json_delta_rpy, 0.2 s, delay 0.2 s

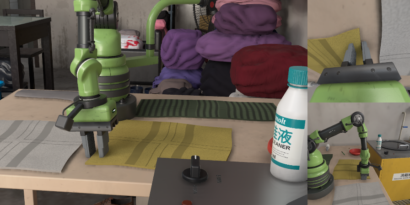R 233 -173 765, 8 7 -99, -77 -62 -10, 19. Camera 931 -595 1110, -74 61 -28, 64 77 1

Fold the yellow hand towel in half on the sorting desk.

{"arm": {"position": {"x": 1.8, "y": 1.9, "z": 0.5}, "rotation": {"roll": 1.2, "pitch": -1.7, "yaw": 0.0}, "grip": 0.08}}
